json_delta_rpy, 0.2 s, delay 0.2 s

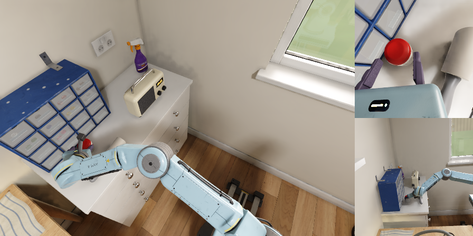R 807 20 884, 50 -65 -57, -79 -61 0, 72. Base. Camera 266 120 1607, 32 -50 -81, -85 -53 -2

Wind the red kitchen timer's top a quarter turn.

{"arm": {"position": {"x": -14.1, "y": 9.4, "z": 13.6}, "rotation": {"roll": 0.0, "pitch": -0.1, "yaw": 0.6}}}
